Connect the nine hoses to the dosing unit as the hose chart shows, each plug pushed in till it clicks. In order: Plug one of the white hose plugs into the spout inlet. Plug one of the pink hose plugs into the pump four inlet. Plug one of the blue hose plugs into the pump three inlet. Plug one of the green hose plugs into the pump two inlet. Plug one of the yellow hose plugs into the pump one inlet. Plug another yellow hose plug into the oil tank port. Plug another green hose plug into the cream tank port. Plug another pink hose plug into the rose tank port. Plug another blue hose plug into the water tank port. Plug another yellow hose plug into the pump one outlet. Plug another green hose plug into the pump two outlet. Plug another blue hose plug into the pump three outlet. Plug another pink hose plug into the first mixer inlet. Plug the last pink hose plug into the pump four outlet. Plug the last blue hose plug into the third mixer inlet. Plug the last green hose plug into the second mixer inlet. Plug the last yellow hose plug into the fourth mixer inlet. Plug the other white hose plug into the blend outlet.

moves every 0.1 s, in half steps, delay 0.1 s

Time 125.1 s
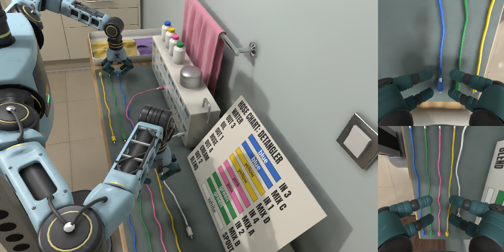C544 R493671372499600499594501534024t519480609i519520609m481520609r481480609e466616299 L438695526501600499405500468024t519520609i519480609m481480609r481520609e366616530

L501512498
L498512499
L498512499
L500512500
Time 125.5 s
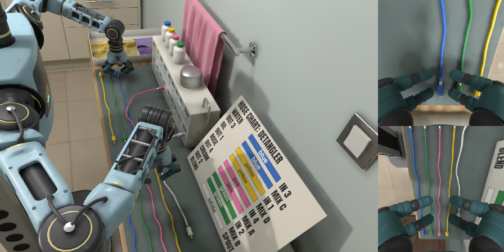C544 R493671372499600499594501534024t519480609i519520609m481520609r481480609e466616299 L439698526500600499406500467024t519520609i519480609m481480609r481520609e367617530

L500512500
L498512499
L498510499
L498508499
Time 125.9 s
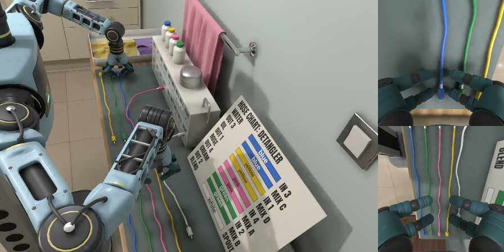C544 R493671372499600499594501534024t519480609i519520609m481520609r481480609e466616299 L439700527500600499406500467024t519520609i519480609m481480609r481520609e367618530

L498506499
L496506498
L498504499
L499504497
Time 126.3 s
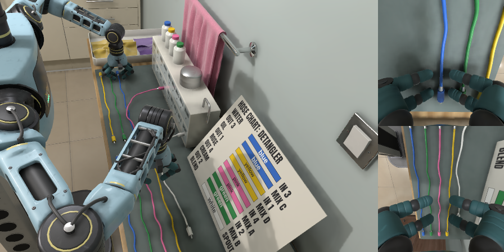C544 R493671372499600499594501534024t519480609i519520609m481520609r481480609e466616299 L439702527500600499406500467024t519520609i519480609m481480609r481520609e368619530

L499504497
hold
L498498499
Lr500500501
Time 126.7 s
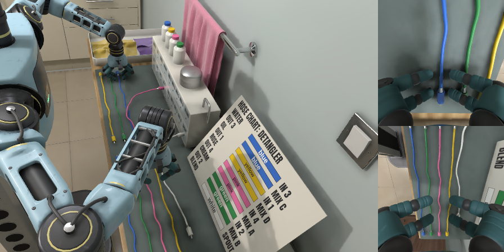C544 R493671372499600499594501534024t519480609i519520609m481520609r481480609e466616299 L439702526500600499406500467024t519520609i519480609m481480609r481519608e368619530

hold
hold
L498500499
hold
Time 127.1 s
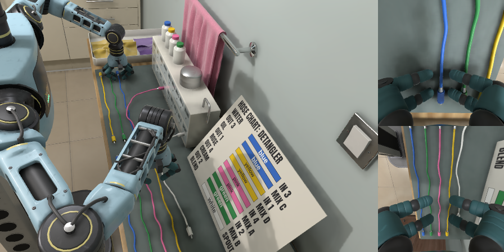C544 R493671372499600499594501534024t519480609i519520609m481520609r481480609e466616299 L439702526500600499406500467024t519520609i519480609m481480609r481519609e368619530

Lt500497500i500504500m500503500r500496500
Lt500495500i500505500m500505500r500495500
Li500505500r500495500
L498500499t500495500i500505500m500505500r500495500
Lt500495500i500505500m500505500r500495500
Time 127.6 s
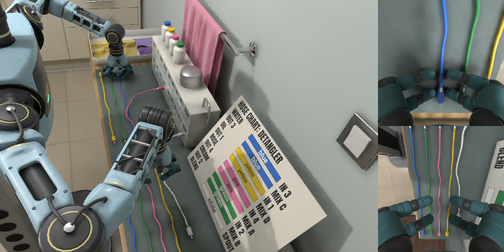C544 R493671372499600499594501534024t519480609i519520609m481520609r481480609e466616299 L439702526500600499406500467016t519516609i519484609m481484609r481515609e368619530

Lt500495500i500505500m500505500r500495500
Lt500495500i500505500m500499500r500501500
Lt500495500i500505500
Lt500495500i500505500m500499499
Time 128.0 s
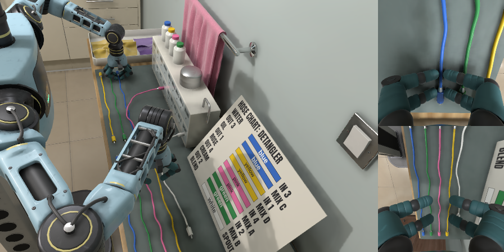C544 R493671372499600499594501534024t519480609i519520609m481520609r481480609e466616299 L439702526500600499406500467004t519510609i519490609m481486610r481512609e368619530

Lt500495500i500505500
Lt500495500i500506500
L498500499t500498498i500503498m500502499r500498499
L498502499t500497497i500506496m500505498r500495498
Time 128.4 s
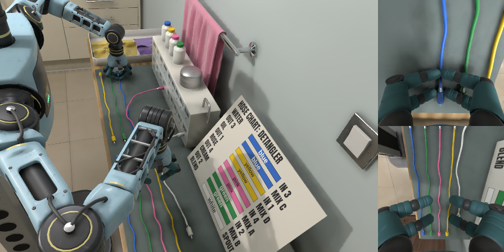C544 R493671372499600499594501534024t519480609i519520609m481520609r481480609e466616299 L439702526500600499406500467000t519507611i519492611m481485609r481514609e368619530

Lt500496496i500506495m500506498r500494498
Lm500505498
L498500499r500496498
hold
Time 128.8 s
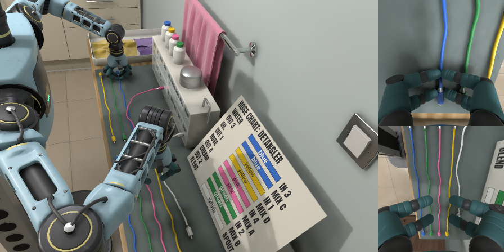C544 R493671372499600499594501534024t519480609i519520609m481520609r481480609e466616299 L439702526500600499406500467000t519507610i519492610m481487609r481512608e368619530

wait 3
L498502499
hold
hold
L498492499
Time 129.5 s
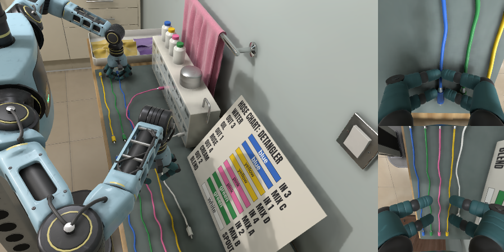C544 R493671372499600499594501534024t519480609i519520609m481520609r481480609e466616299 L439702526500600499406500467000t519507610i519492610m481487609r481512608e368619530

L498486499
L498480499
L499478497
L499478497
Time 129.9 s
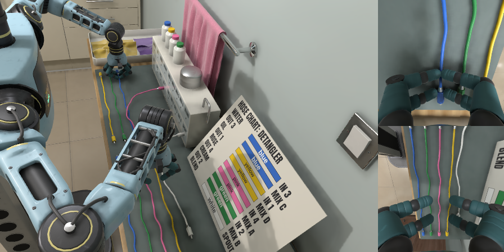C544 R493671372499600499594501534024t519480609i519520609m481520609r481480609e466616299 L438700526500600499406500467000t519507610i519492610m481487609r481512608e367618530

L500480496
L500484496
L500486496500502500500
L503488495500504500500
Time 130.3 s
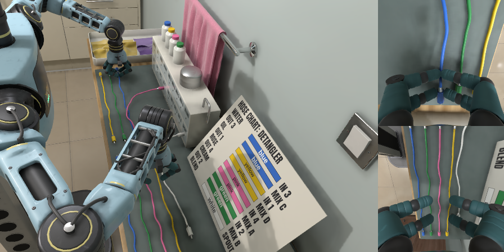C544 R493671372499600499594501534024t519480609i519520609m481520609r481480609e466616299 L439697526500600499406500467000t519507610i519492610m481487609r481512608e367617530

L503488493500506500500
L504488491500508500500
L506488492500512500500
L507488490501516498500
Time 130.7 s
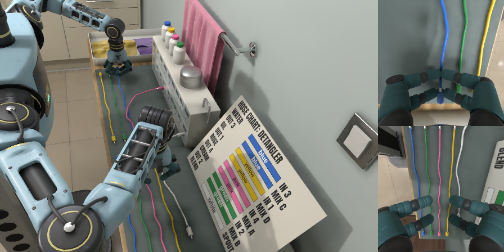C544 R493671372499600499594501534024t519480609i519520609m481520609r481480609e466616299 L439695525500600499404500471000t519507610i519492610m481487609r481512608e367617530

L510486489501518498500
L511486487501522498500
L513486486502526501500
L515488483502530501500
